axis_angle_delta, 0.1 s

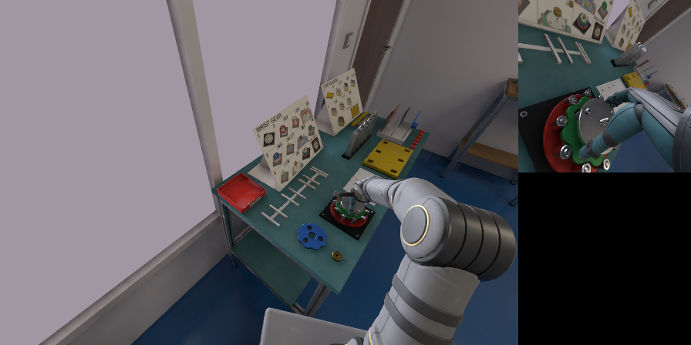R 567 -67 872, -1 -5 -100, 98 -21 0, 80, tips 13 -7 104, 18 85 105, 4 86 105. Base. Camera 21 175 1483, 72 15 -68, 20 -98 0

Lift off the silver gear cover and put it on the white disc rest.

position: 0.0 0.0 0.0; gripper: 6.4; thumb: 0.0 1.4 0.2; index: -0.1 -0.7 0.2; middle: 0.0 -0.3 0.1
